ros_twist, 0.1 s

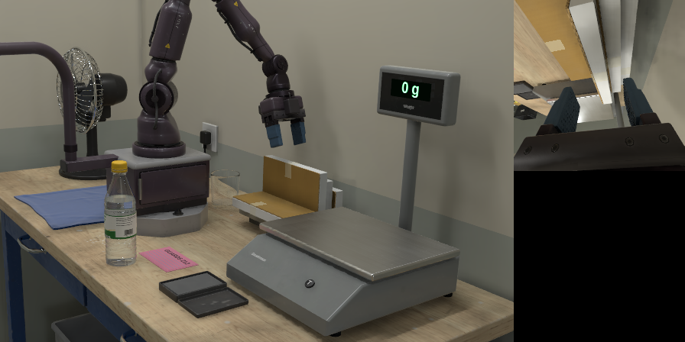R 195 244 219, 33 0 -94, 0 100 0, 60. Camera 1409 -736 521, -78 57 -24, 59 81 3

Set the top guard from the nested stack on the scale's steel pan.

twist: {linear: {x: -0.005, y: 0.001, z: 0.000}, angular: {x: 0.00, y: 0.00, z: 0.00}}
gripper: {position: 0.060}
